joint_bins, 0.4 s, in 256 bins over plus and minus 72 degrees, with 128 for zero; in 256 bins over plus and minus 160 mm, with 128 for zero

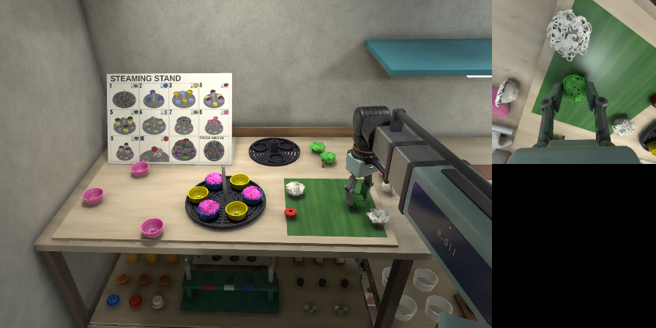R joints 64 86 71 77 0 -86 -25, 314 -545 847, 0 0 -100, 63 77 0, 41. Torso joints 630. Base. Camera 272 268 1456, 35 -76 -55, -91 -40 -3

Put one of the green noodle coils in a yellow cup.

126 133 129 129 128 123 130 99 128 128 128 128
